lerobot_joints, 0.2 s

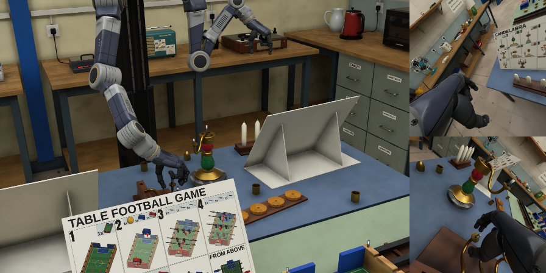R joints 43 38 -39 31 68 -70 -105, 502 -315 78, 2 4 -100, 41 91 4, 44, tips 15 18 125, 24 77 126, 6 76 125, -10 40 66, -22 39 59. L joints -11 12 68 134 8 -106 -28, 303 400 367, 1 0 -100, -88 -47 0, 43, tips 15 -7 124, 15 -87 126, 6 -44 74, -10 -40 66, -21 -39 60. Torso joints 834. Base. Camera 1548 -1180 811, -66 64 -39, 71 71 -3
{"right_j1.pos": 42.5, "right_j2.pos": 38.4, "right_j3.pos": -38.6, "right_j4.pos": 31.1, "right_j5.pos": 68.1, "right_j6.pos": -69.5, "right_j7.pos": -104.6, "right_grip.pos": 46, "right_thumb_x.pos": 15.1, "right_thumb_y.pos": 17.5, "right_thumb_z.pos": 124.8, "right_index_x.pos": 23.7, "right_index_y.pos": 76.6, "right_index_z.pos": 125.8, "right_middle_x.pos": 6.1, "right_middle_y.pos": 75.9, "right_middle_z.pos": 125.3, "right_ring_x.pos": -10.1, "right_ring_y.pos": 40.0, "right_ring_z.pos": 65.8, "right_little_x.pos": -21.7, "right_little_y.pos": 39.1, "right_little_z.pos": 59.2, "left_j1.pos": -10.8, "left_j2.pos": 12.1, "left_j3.pos": 68.2, "left_j4.pos": 134.2, "left_j5.pos": 8.1, "left_j6.pos": -106.2, "left_j7.pos": -27.5, "left_grip.pos": 45, "left_thumb_x.pos": 14.9, "left_thumb_y.pos": -7.2, "left_thumb_z.pos": 124.2, "left_index_x.pos": 14.9, "left_index_y.pos": -86.6, "left_index_z.pos": 125.8, "left_middle_x.pos": 6.2, "left_middle_y.pos": -43.6, "left_middle_z.pos": 74.2, "left_ring_x.pos": -9.8, "left_ring_y.pos": -40.3, "left_ring_z.pos": 66.3, "left_little_x.pos": -21.1, "left_little_y.pos": -38.8, "left_little_z.pos": 59.5, "t1.pos": 834.5, "forward.pos": 0.0, "left.pos": 0.0, "turn_left.pos": 0.0}

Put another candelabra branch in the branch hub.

{"right_j1.pos": 42.5, "right_j2.pos": 38.4, "right_j3.pos": -38.6, "right_j4.pos": 31.1, "right_j5.pos": 68.1, "right_j6.pos": -69.6, "right_j7.pos": -104.6, "right_grip.pos": 33, "right_thumb_x.pos": 15.0, "right_thumb_y.pos": 23.3, "right_thumb_z.pos": 124.8, "right_index_x.pos": 23.7, "right_index_y.pos": 69.6, "right_index_z.pos": 125.8, "right_middle_x.pos": 6.1, "right_middle_y.pos": 71.0, "right_middle_z.pos": 125.3, "right_ring_x.pos": -10.2, "right_ring_y.pos": 40.1, "right_ring_z.pos": 65.0, "right_little_x.pos": -21.5, "right_little_y.pos": 39.0, "right_little_z.pos": 59.3, "left_j1.pos": -10.8, "left_j2.pos": 12.1, "left_j3.pos": 68.2, "left_j4.pos": 134.2, "left_j5.pos": 8.1, "left_j6.pos": -106.2, "left_j7.pos": -27.5, "left_grip.pos": 45, "left_thumb_x.pos": 14.9, "left_thumb_y.pos": -6.9, "left_thumb_z.pos": 124.3, "left_index_x.pos": 14.9, "left_index_y.pos": -86.8, "left_index_z.pos": 125.8, "left_middle_x.pos": 6.2, "left_middle_y.pos": -43.6, "left_middle_z.pos": 74.3, "left_ring_x.pos": -9.9, "left_ring_y.pos": -40.3, "left_ring_z.pos": 66.3, "left_little_x.pos": -20.8, "left_little_y.pos": -38.9, "left_little_z.pos": 59.6, "t1.pos": 834.5, "forward.pos": -0.1, "left.pos": 0.0, "turn_left.pos": 0.0}
